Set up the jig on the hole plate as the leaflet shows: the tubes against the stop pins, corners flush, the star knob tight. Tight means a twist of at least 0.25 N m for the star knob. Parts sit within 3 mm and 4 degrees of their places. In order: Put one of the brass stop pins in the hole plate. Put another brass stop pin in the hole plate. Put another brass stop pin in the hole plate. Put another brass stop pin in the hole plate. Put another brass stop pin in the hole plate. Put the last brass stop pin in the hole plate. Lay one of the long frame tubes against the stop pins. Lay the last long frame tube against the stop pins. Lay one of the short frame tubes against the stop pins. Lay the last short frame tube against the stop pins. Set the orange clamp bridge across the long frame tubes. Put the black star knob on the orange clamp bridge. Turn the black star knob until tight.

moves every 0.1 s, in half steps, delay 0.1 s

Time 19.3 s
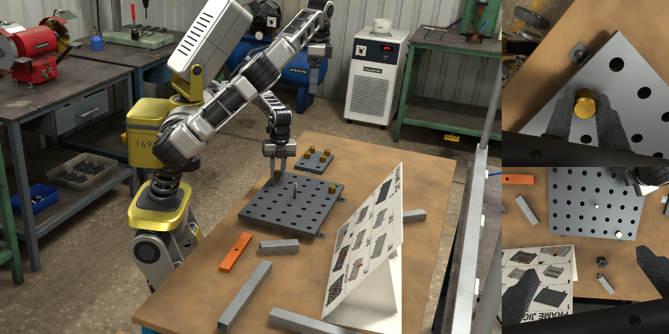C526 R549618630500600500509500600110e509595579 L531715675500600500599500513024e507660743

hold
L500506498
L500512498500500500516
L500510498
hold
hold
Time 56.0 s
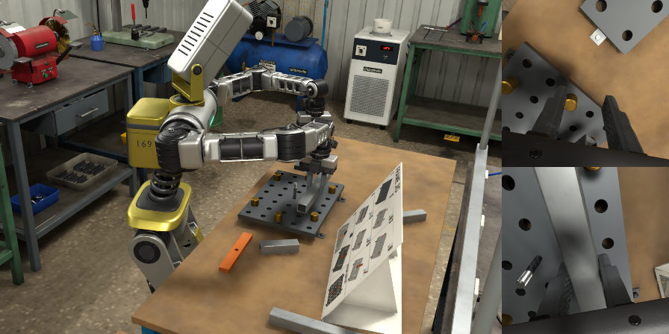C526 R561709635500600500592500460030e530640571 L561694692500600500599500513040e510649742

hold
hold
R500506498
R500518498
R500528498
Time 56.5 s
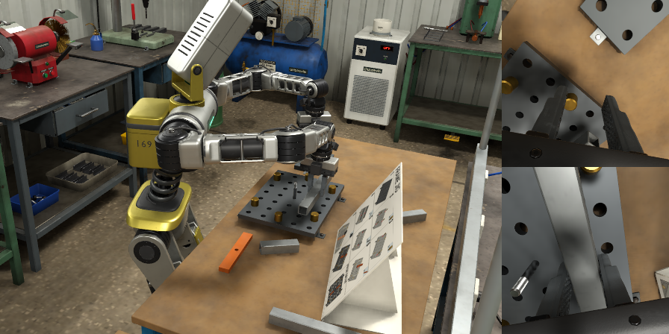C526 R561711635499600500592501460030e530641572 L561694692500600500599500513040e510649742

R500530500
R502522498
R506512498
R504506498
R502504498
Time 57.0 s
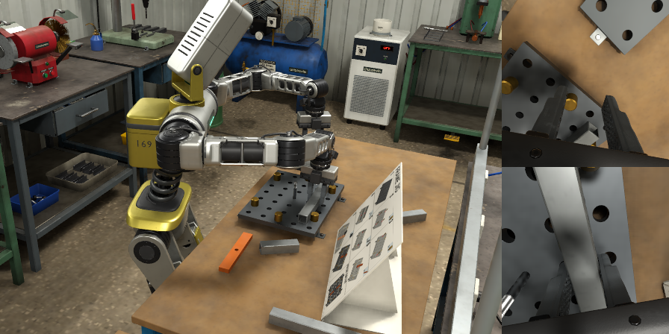C526 R561717635499600500592501461030e530645572 L561694692500600500599500513040e510648742

R502504498
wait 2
R502502496
R502504496500500500515
R502502496500500500512
hold
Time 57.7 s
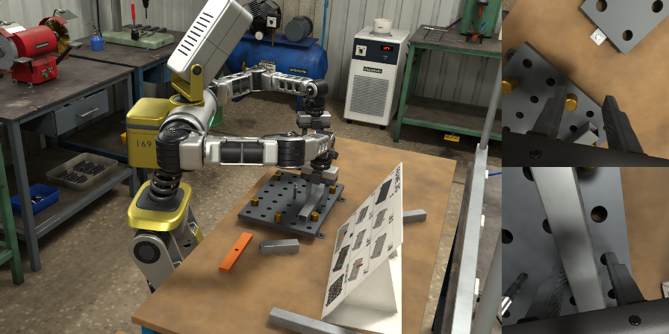C526 R562717634500600500592500461042e530645572 L561694692500600500599500513040e510649742

hold
R498496500
R500470500
R508438498
R534416498
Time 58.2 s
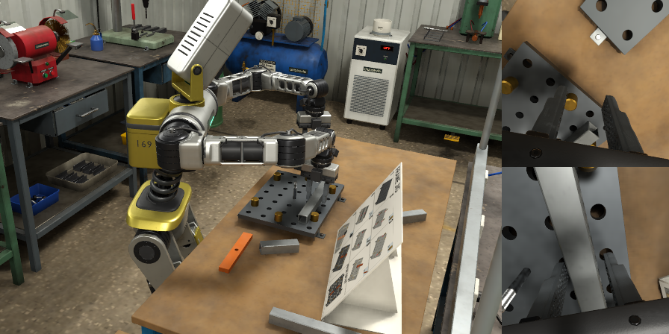C526 R562711634500600500592500461042e530641571 L561694692500600500599500513040e510649742

R558410495
R560426495
R550448497
R528474498
hold
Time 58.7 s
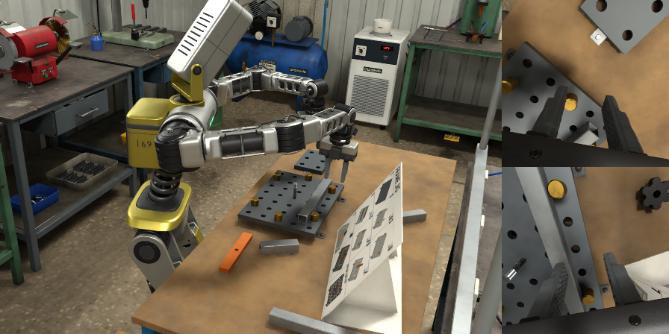C526 R575694633499600500592501461042e529636578 L561694692500600500599500513040e510649742

hold
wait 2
B499500497
B497500488
R500500500 B494500475
R500500498 L500500498 B491500462
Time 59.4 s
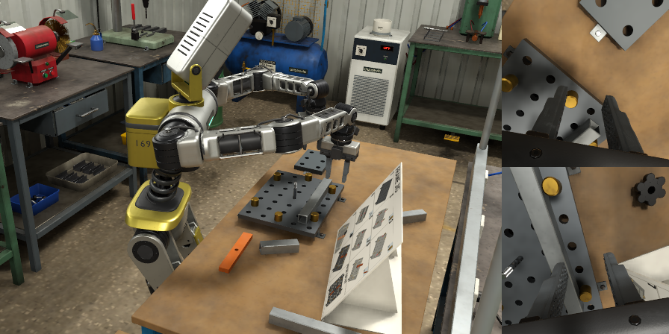C526 R574694629499600500590500457042e526636575 L562694688500600500600500510040e513649740

B489501450
L500500498 B487501441
R500500498 B485501434
B484501428
L498498498 B483501425
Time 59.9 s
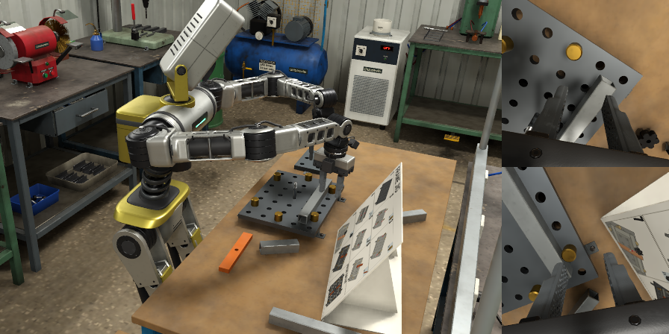C526 R564694601500600500578500438042e505636560 L565694662500600500599500487040e530649724

B483501425
B484501427
B485501431
B486501438
B488501447
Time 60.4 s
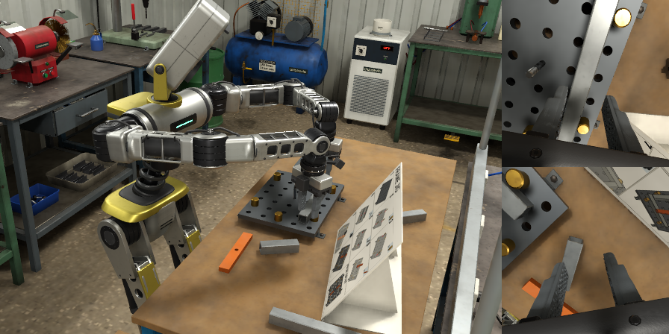C526 R544694573500600501559501419042e476636549 L561694631500600500592500461040e544649700

L502500502 B491500457
R502500502 B493500469
B496500482
L500500502 B499500493
R502500502 L500502504 B500500493
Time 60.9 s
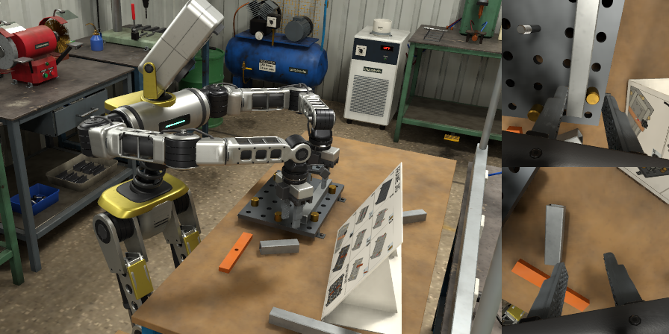C526 R535694564500600500550500414042e465636547 L558694620500600500587500452040e547649691

B500500484
L500500500 B500500471
R498500498 L500498496 B500500461
B500500452
B500500444
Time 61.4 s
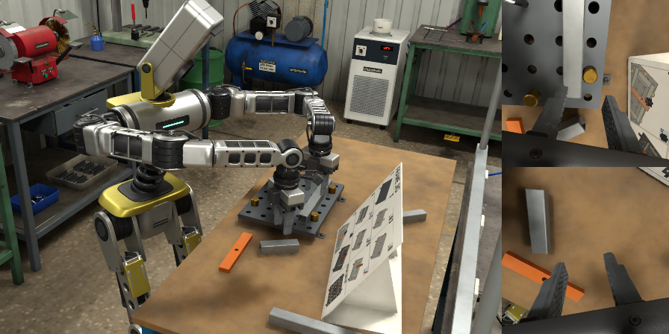C526 R526694553500600500540500408042e454636544 L555694605500600500581500442040e553649677

R498500498 L498500500 B500500437
B500500431
B500500427
L500500498 B500500423
B500500421
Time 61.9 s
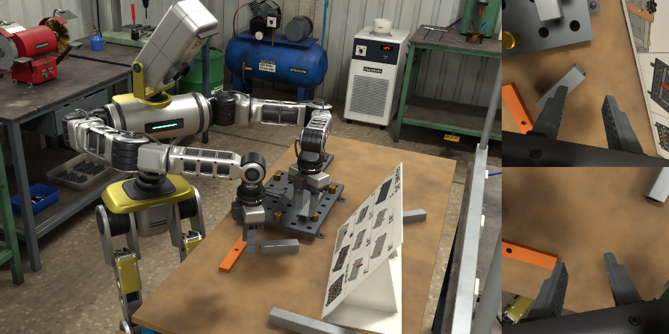C526 R500694530500600500515500401042e429636541 L542694573500600500563500423040e559649643

B500500421
B500500422
B500500424
B500500428
B500500433
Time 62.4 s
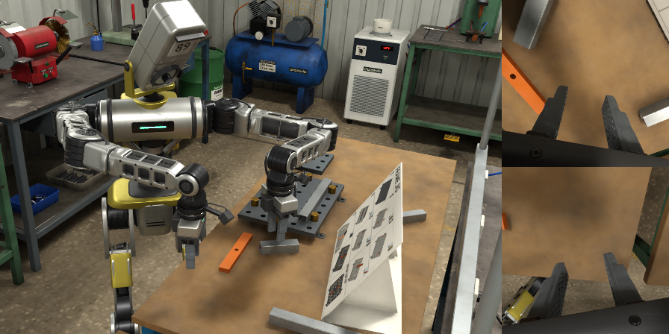C526 R467694514500600501486501401042e401636545 L519694543500600500538500408040e556649605

L500500502 B500500439
B500500447
B500500455
L502500500 B500500465
R502500500 B500500475
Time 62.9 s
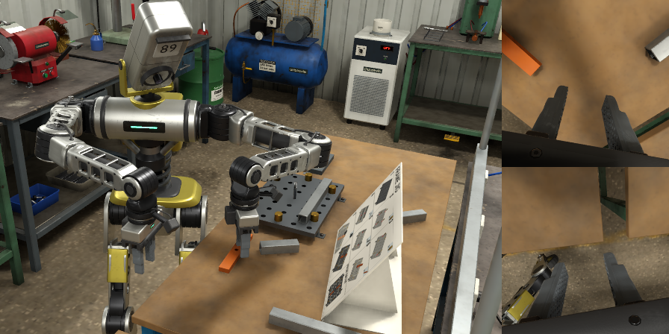C526 R443694510500600501467501406042e384636552 L500694528500600500520500402040e547649582

B500500485
R504500502 L504500502
hold
hold
hold
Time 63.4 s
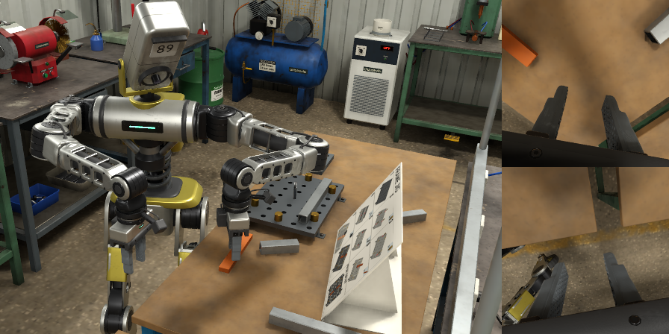C526 R440694510500600501465501406042e383636553 L498694527500600500517500402040e546649579

hold
R500500500 L515510481502512492500
L532520460505526482505
L545530440510540472500
L554536429514548467500
L558536425520552467500
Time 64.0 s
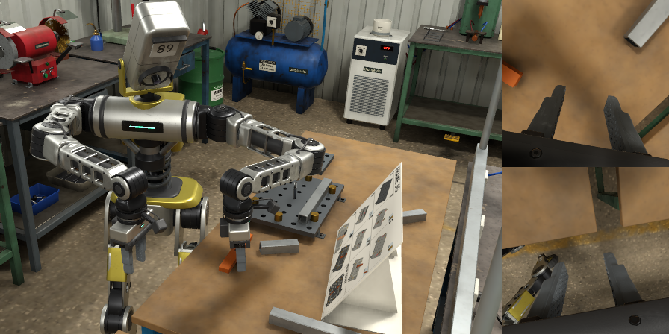C526 R440694510500600500465500406042e383636553 L505699517515599504495505400045e539650570

L558534425522550467500
L549526439517540473500
L537518454513528481503
L519510475507516488500
L506504492500506496496
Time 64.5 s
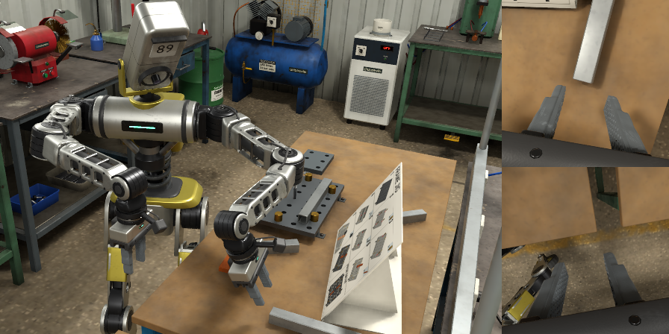C526 R440694510500600500465500406042e383636553 L518707501540591510464526410048e527651560

L500500498
hold
hold
hold
hold
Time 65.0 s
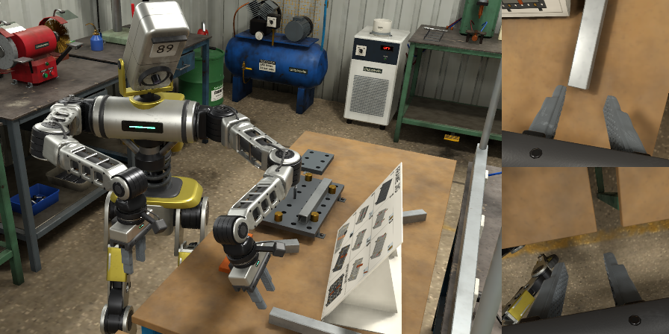C526 R440694510500600500465500406042e383636553 L518707500541591509463526411044e527651560

L532508492
L567518484
L595530475
L610536470
L612540470
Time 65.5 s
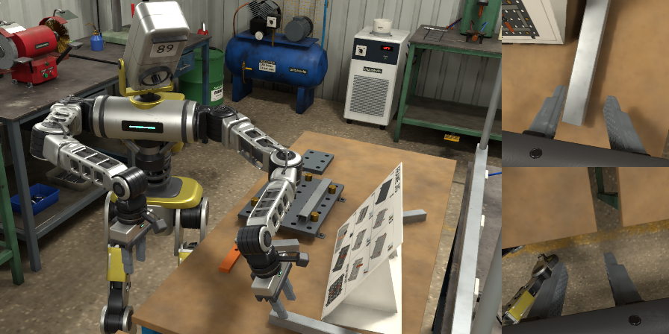C526 R440694510500600500465500406042e383636553 L534711496541591510464526411044e528652561

L599542475
L571546488
L540546496
L518532499
hold
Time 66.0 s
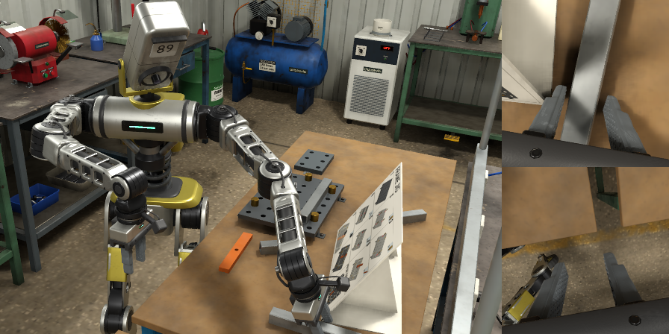C526 R440694510500600500465500406042e383636553 L554723493541591510463526411044e521659557

hold
hold
L500500500500500500471
hold
hold
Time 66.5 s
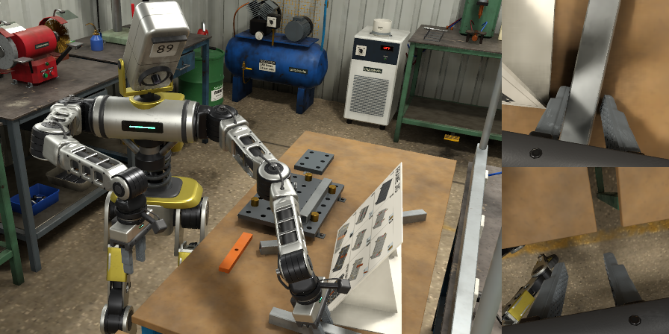C526 R440694510500600500465500406042e383636553 L554723492541591509463525410033e521658557

hold
L500500502
L498476500
L496442498502498500500
L481406489498488500500
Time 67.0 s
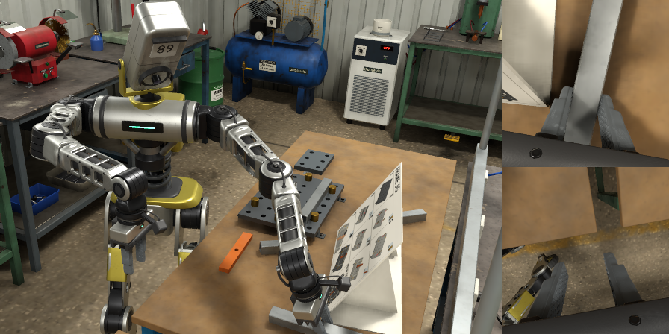C526 R440694509500600501465501406042e383636553 L554718492540591510464525410030e523656558

L459384480494480500500
L457408480494482500500
L469444486496486500500
L478464491498488500500
L478466491498488500500
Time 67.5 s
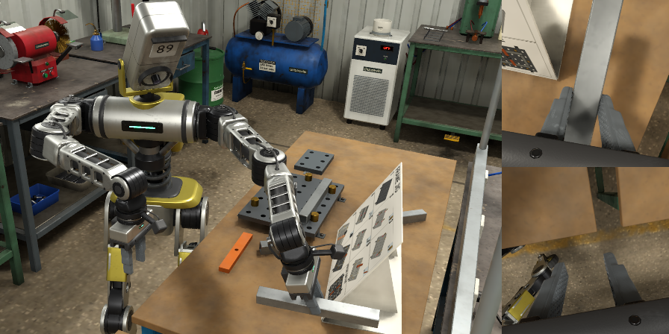C526 R440694509500600501465501407042e383636553 L546700488538592512477522405030e517648554

L477464489496490498500
L479466489496490498500
L478466493496488500500e415484475
L476462499496484500500e449482485
L476456507496482498500e528480510
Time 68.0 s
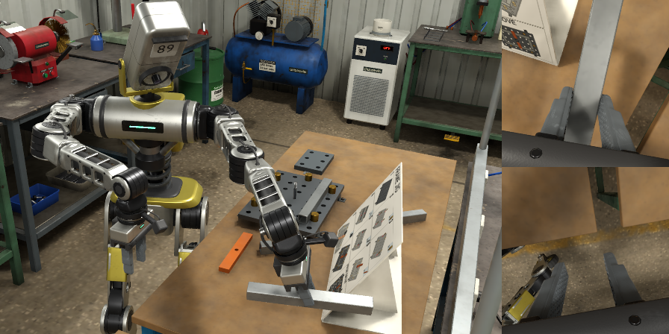C526 R440694509500600501465501406042e383636553 L539690486537592513489518402030e501643549

L481456513494478500500e559482517
L481456515494478502500e541478518
L481462525494478500500e555482523
L488470541494476500500e578488534
L499476554494474500500e580494540
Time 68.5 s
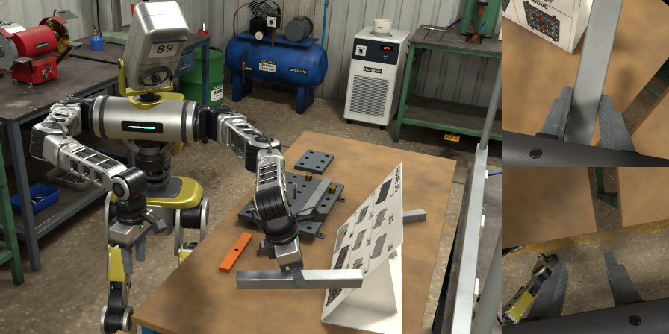C526 R440694509500600501465501407042e383636553 L534681492534593516511513401030e518639555

L497478558494472500500e568490542
L478488571494470500500e569486550
L461504586494466500500e569482556
L443522589496468500500e553476551
L421538582496474500500e532476536
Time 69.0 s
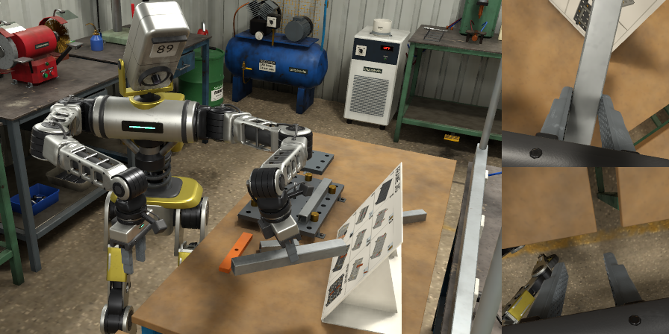C526 R440694510500600501465501406042e383636553 L527681512530593519539507408030e536635568

L418542568498480500500e517492519
L433534550500486500500e508502508
L460520530500492500500
L481506511500496500500
hold
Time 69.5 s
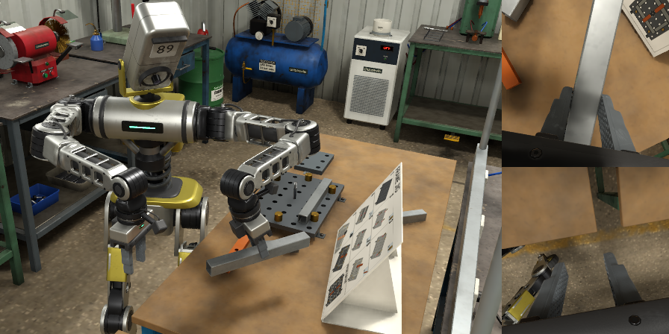C526 R440694509500600501465501406042e383636553 L513689523528594521550505413030e538634571

L498496500
hold
B496500497
B487500488
B475501475
L496492504 B462501463
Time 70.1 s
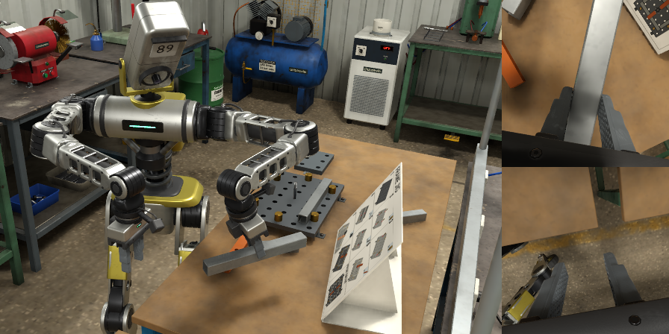C526 R436694514500600501461501408042e380636560 L509690525529594521547505412030e536634572

R498498504 B452502454
B444502446
R498498502 L498494500 B439503441
B437504439
B437504439
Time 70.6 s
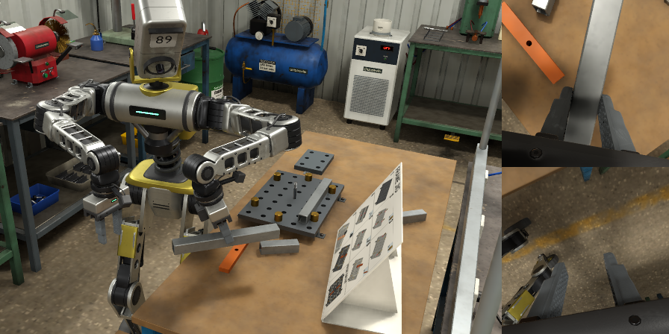C526 R415694546500600500443501418042e370636602 L489689541532594514527505404030e525634582

B440503441
B446503447
L500496500 B455502455
B465502465
B476501476
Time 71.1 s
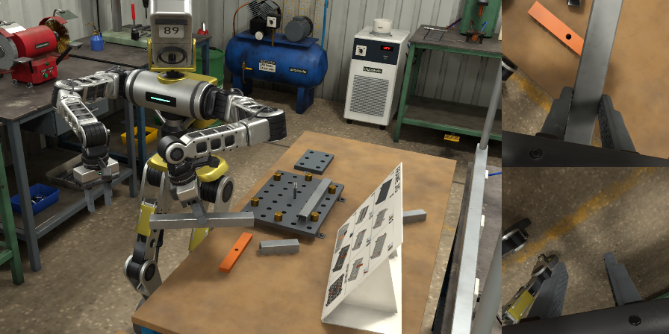C526 R402694578500600500429500430042e368636641 L474689559534594508509505401030e517634592

R500502498 L500496498 B488500488
R502502498 L502496500 B497500501
B501500513
B501500525
R502498502 L502496500 B500500536
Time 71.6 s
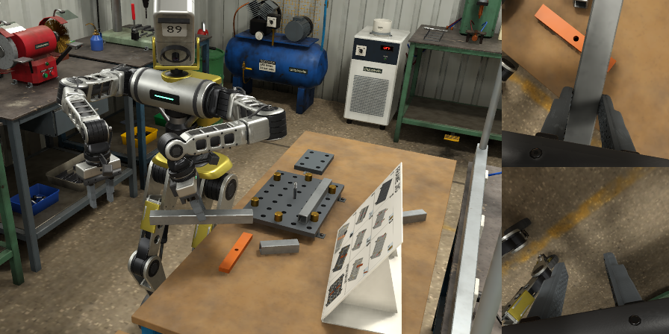C526 R406694579500600501430501429042e371636642 L478689562534594509511505401030e521634596

R502498500 B499500546
L502496500 B499500555
L502496502 B500500563
R502500502 B500500570
B500500574
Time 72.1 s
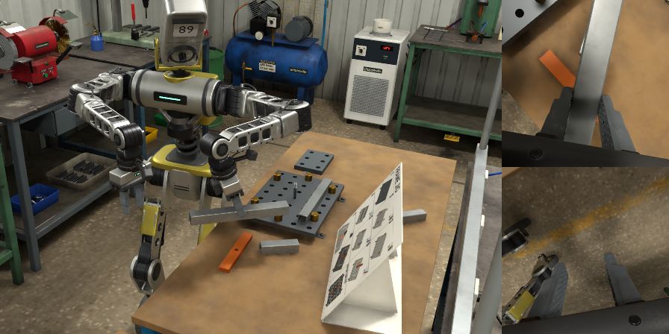C526 R433694573500600501447501415042e386636627 L508690572531594516532505405030e542634615

B500500577
B500500578
B500500577
R500498500 B500500575
B500500570
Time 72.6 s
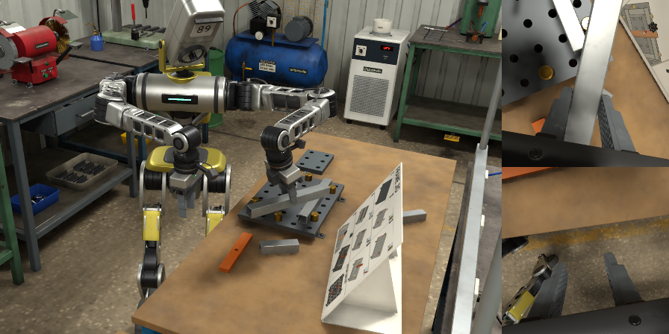C526 R471694574500600501474501403042e409636612 L542690595526594524558505419030e562634645

B500500564
B500500557
B500500548
R496500500 B500500538
B500500527
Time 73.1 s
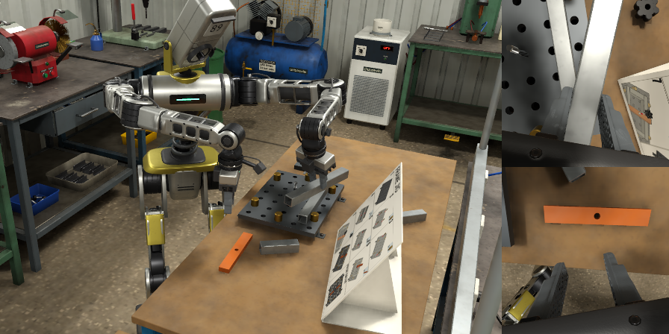C526 R495694582500600501494500400042e428636606 L561690617520594529573505432030e571634670

L496494498 B500500516
hold
R498500500
L498496498
R498498500
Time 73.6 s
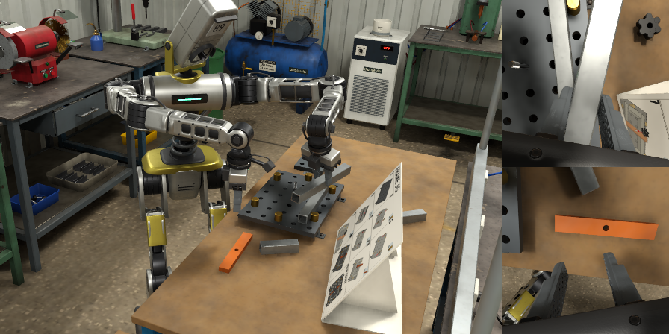C526 R498694583500600500497500400042e430636606 L563689619519594529575505434030e571634673

hold
hold
hold
L479502517500494500500
L458508538498488498500
L437514557498484498500
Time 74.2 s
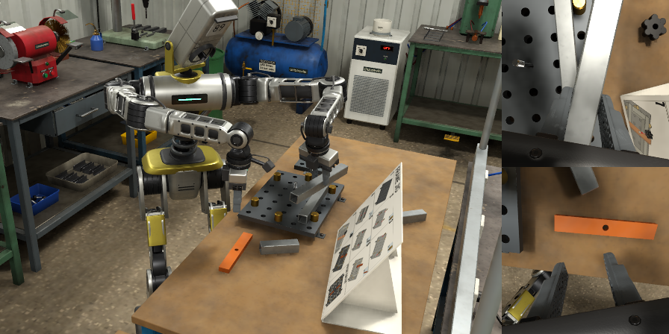C526 R498694583500600501497501400042e430636606 L559691623519594529578504437030e572635675

L420516568498480498500
L414518575498478498500
L414520575498478498500
L416522574500478498500e504502508
L420524568500480498500
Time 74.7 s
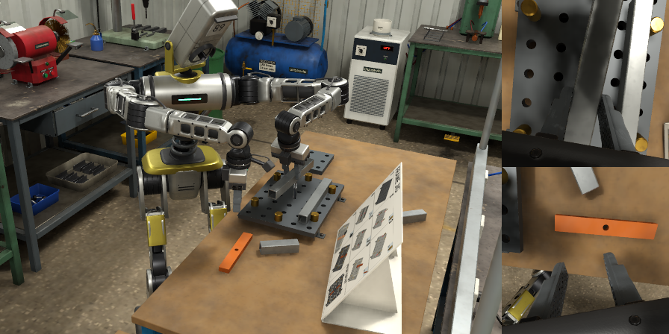C526 R498694583500600501497501400042e430636606 L537697643515594531589501454030e575637680

L443532547500486498500
L469538524
L487524509502498500500
L496506502
hold
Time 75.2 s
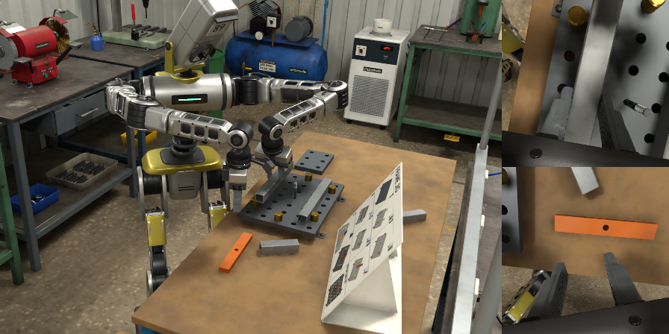C526 R498694583500600500497500400042e430636606 L528704649514594532592500460030e574640679

hold
L502506500
L502518500500498500500
L502530500
L498534500
L496526502
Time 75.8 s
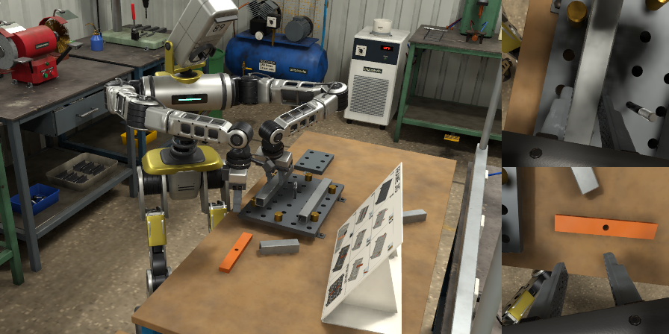C526 R498694583500600500497500400042e430636606 L529710649513594532592500461030e574643678

L494514502
L494506502
L496504500
L498502500
hold
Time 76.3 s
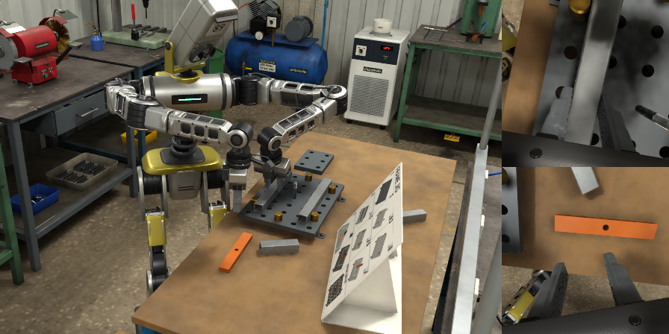C526 R498694583500600500497500400042e430636606 L528714650514594531592500461030e574644677

hold
L500496498
hold
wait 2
L500500502500500500515
L500500502500500500512
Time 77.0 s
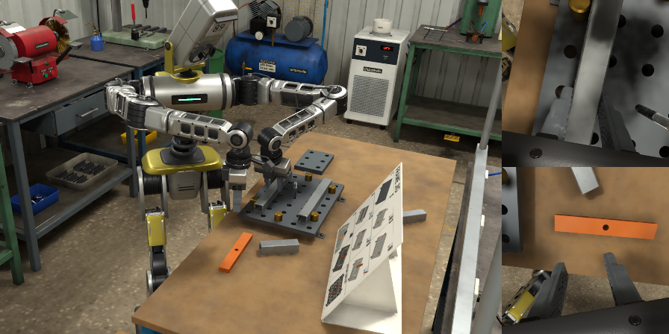C526 R498694583500600501497501400042e430636606 L528714649513594531592500461044e574644677

hold
R494490494494498496500 L498482500
R485474487487492489500 L498458496500502500500
R471454478477488481500 L496452464498514506500
R463438474469484476500 L494464422493530514500
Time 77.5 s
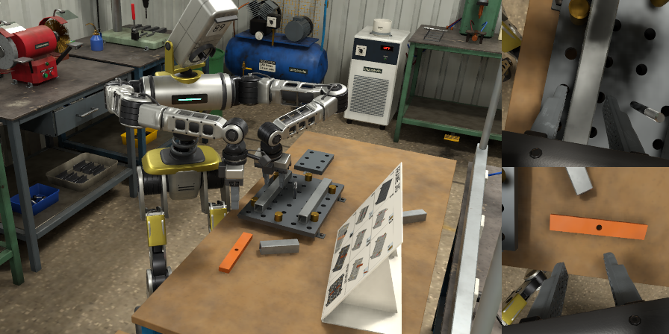C526 R495688580508599491501490400042e420631603 L528707646513595530590501457042e574641677

R460432470465482474500 L494482392491542518500
R460432470465482476500 L493498379491546518500e471496440
R465442476469484480500 L493508375489548517500e465502436
R475458485477488487500 L491510373487550517505e465504442
R486478491486494493500 L491510373487550515500
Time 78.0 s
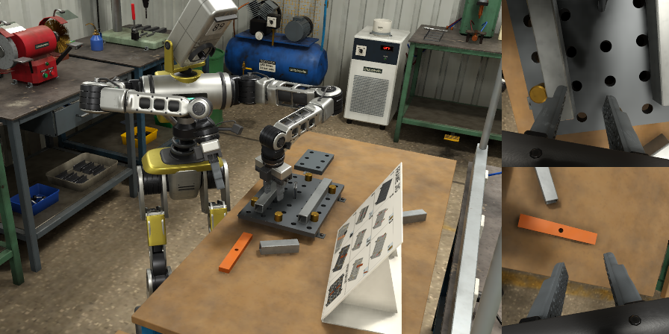C526 R485672574530589465511461409042e397623601 L526706615507598517563509423042e566641661

R496492496 L493508373485550513500
R500498498 L493510375483550511497
L491510379483548509500
L491508399486542507500
L496506424488532505500
